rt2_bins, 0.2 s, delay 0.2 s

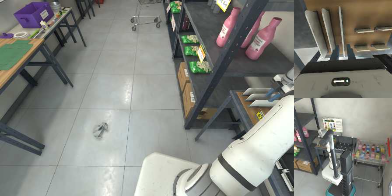R 605 -367 978, 0 0 -100, -97 -25 0, 24. Base. Camera -4 170 1554, 59 16 -79, 27 -96 0

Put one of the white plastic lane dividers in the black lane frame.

0 128 127 117 128 128 128 200 128 128 128
